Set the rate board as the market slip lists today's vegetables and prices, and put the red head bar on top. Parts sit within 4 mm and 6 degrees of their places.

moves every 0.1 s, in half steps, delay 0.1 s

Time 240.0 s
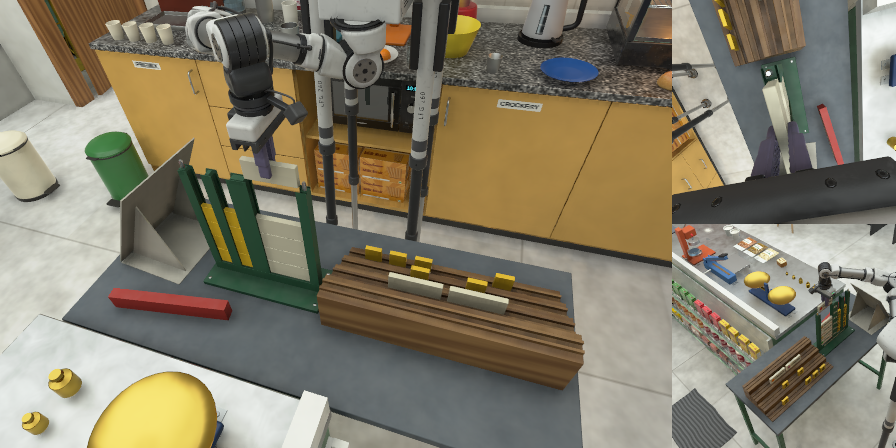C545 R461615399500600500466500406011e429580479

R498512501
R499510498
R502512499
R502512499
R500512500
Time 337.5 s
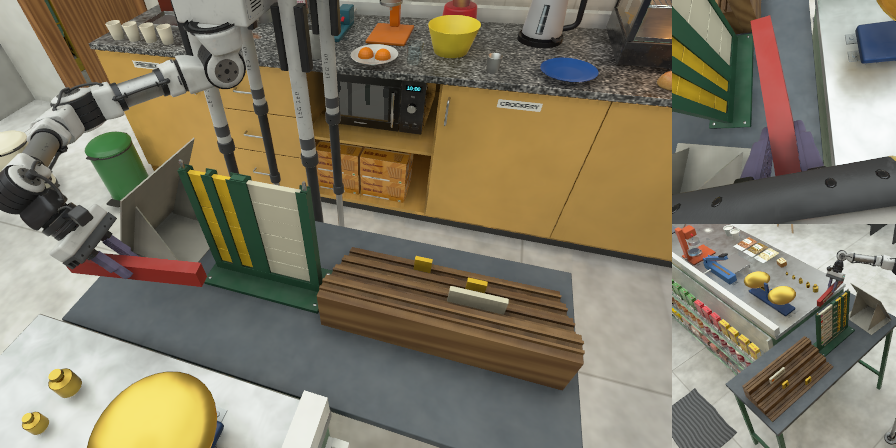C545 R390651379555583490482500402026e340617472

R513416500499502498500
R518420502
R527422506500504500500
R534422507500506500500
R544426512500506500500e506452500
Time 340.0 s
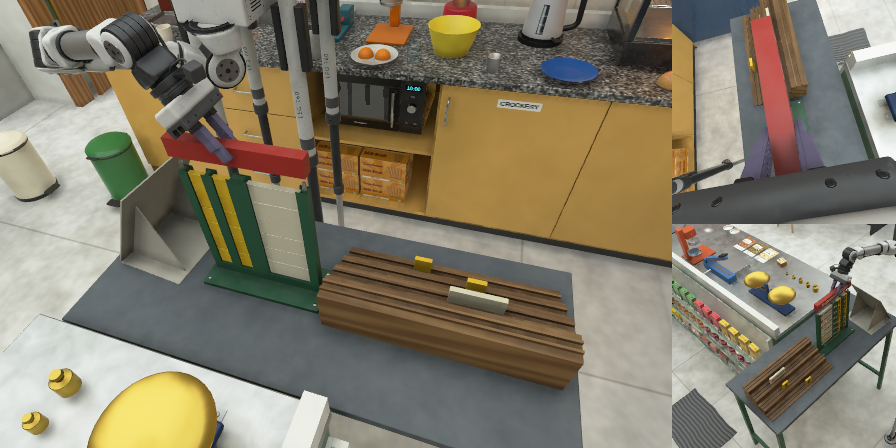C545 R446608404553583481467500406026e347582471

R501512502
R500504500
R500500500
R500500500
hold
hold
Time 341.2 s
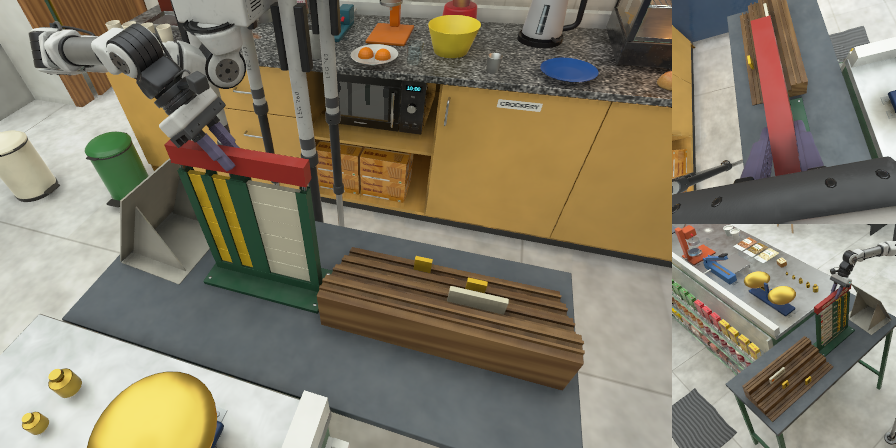C545 R446612405553583480466500406026e346583472

R500506500
R500506500
R501508502
R501508502
R500506500
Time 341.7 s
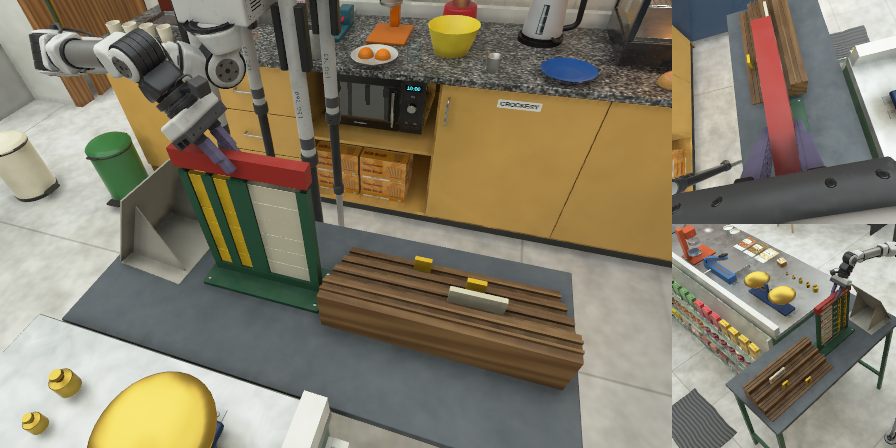C545 R446614405553583480466500406026e346583472

R500504500
R500504500
R500506500
R500506500
R500504500
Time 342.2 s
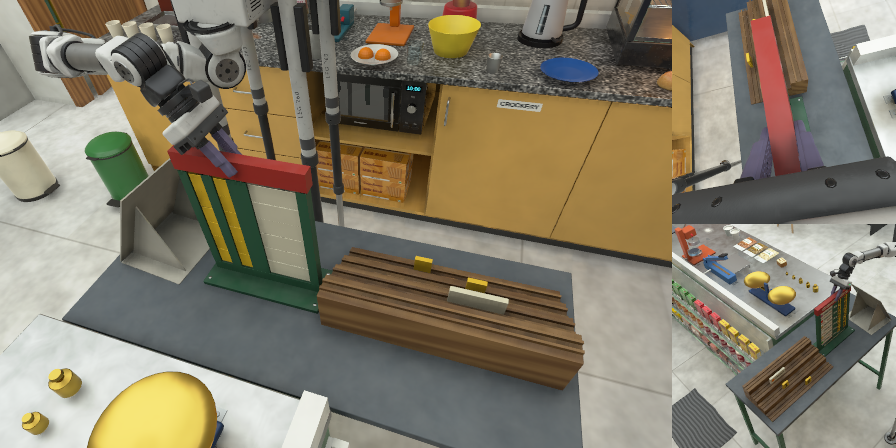C545 R446616405553583480466500406026e346584472

R500504500
R500504500
R498504501
R498506501
R498508501
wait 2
R500500500
hold
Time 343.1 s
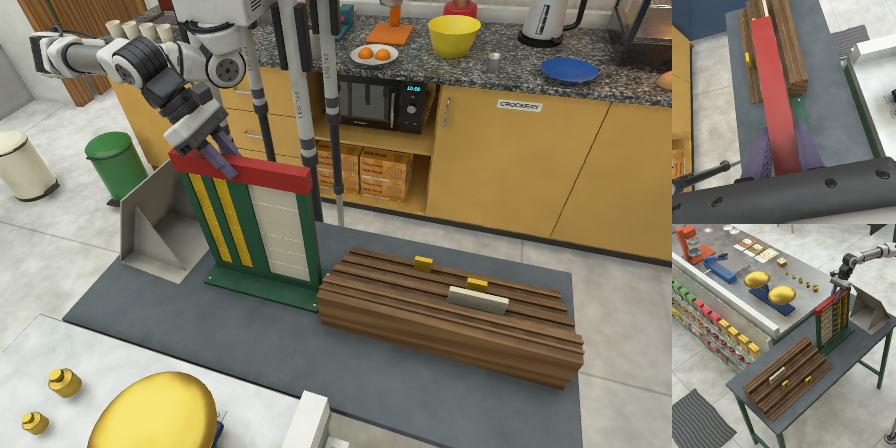C545 R446617405553583480466500406026e346585472

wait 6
R500500500500500500529
hold
hold
hold
hold
hold
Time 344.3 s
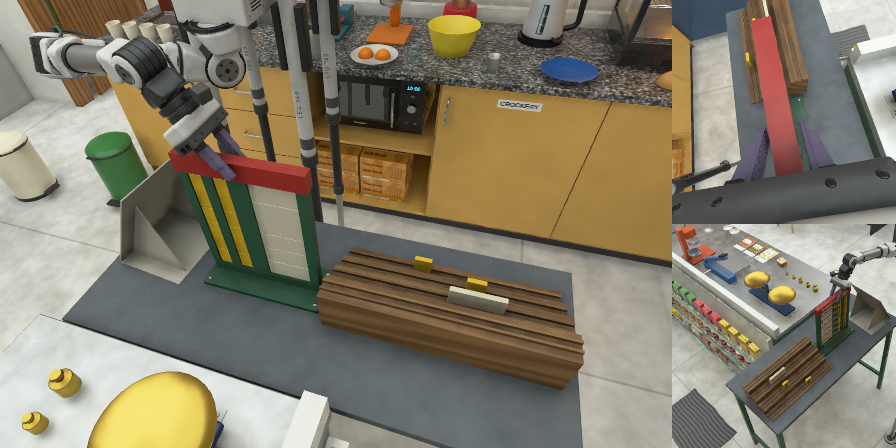C545 R446617405553583480466500406046e346585472

hold
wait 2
R498498501
R494494502
R489482504
R485470505
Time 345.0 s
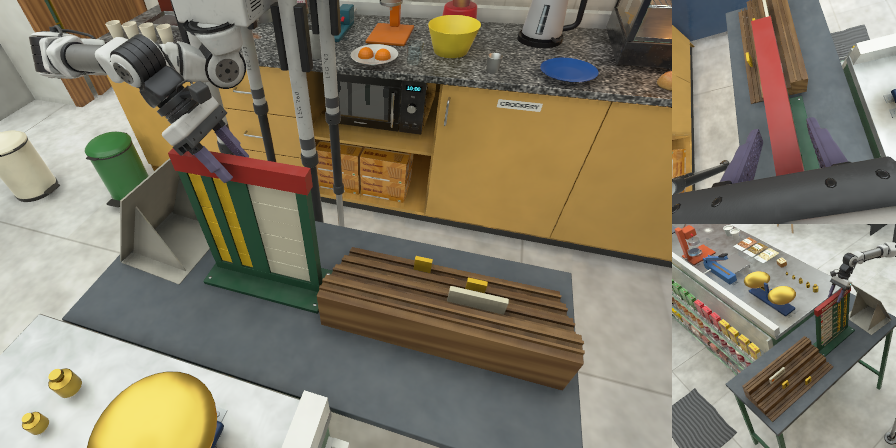C545 R445616405553583480466500406055e346585473

R477458508
R472448511
R470440517
R469436521
R470440523
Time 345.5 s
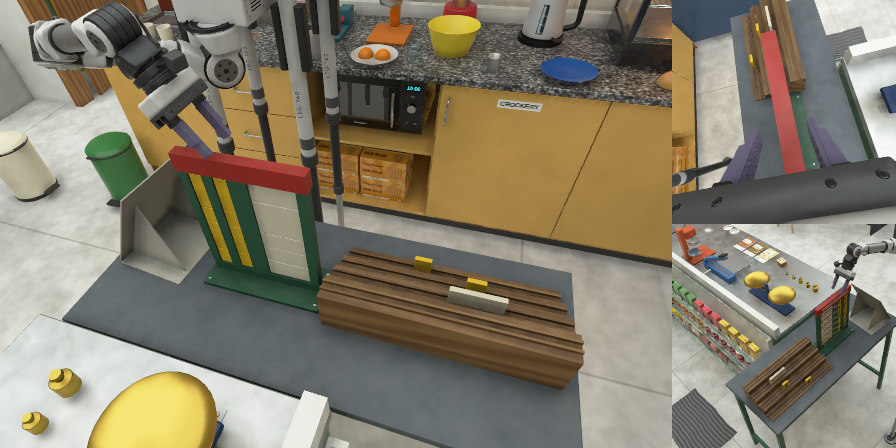C545 R438602408553583480466499406055e344582477

R474448522
R479458518
R484468514
R489480510
R494488506
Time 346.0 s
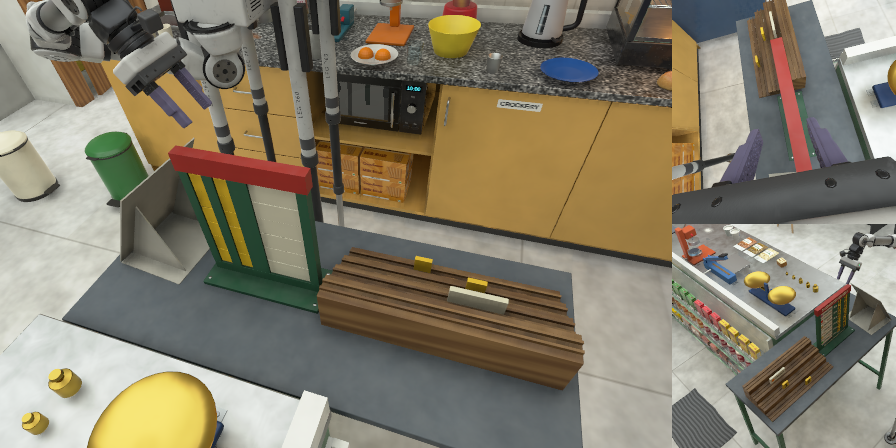C545 R432591413553583480466500406055e342579483

hold
hold
hold
hold
hold
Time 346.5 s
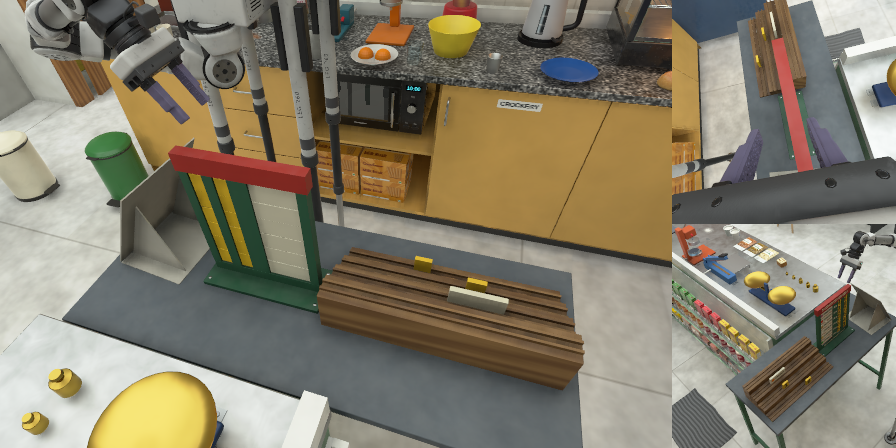C545 R432590414553583480466500406055e342578483

hold
hold
hold
hold
hold
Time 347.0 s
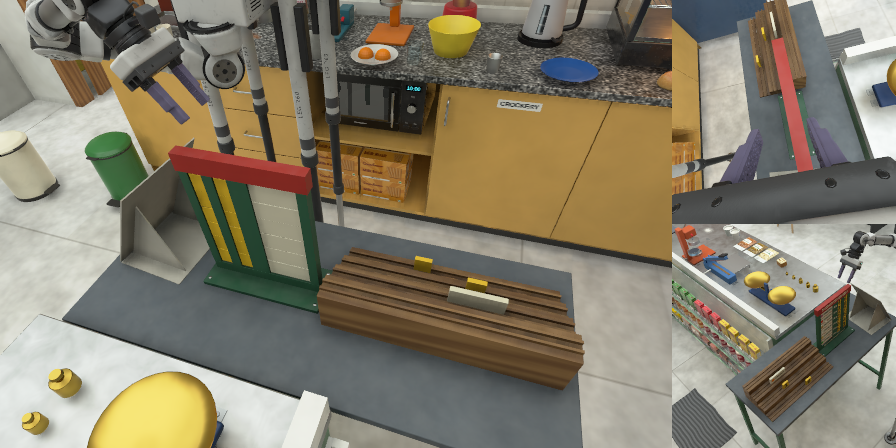C545 R432590414553583480466500406055e342578483

done
